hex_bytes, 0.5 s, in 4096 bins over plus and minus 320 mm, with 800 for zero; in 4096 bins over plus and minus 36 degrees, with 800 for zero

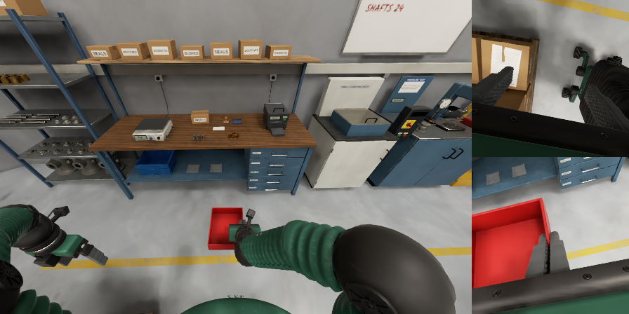R 30 661 336, -1 74 67, 100 1 0, 4. L -498 596 175, 0 100 0, 100 0 0, 110. Base. Head 0 40. Camera 892, 0 65 76, 100 0 0

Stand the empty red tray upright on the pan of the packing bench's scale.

8007FD800800800800FFF8007FD801800800800000BCF843806800800
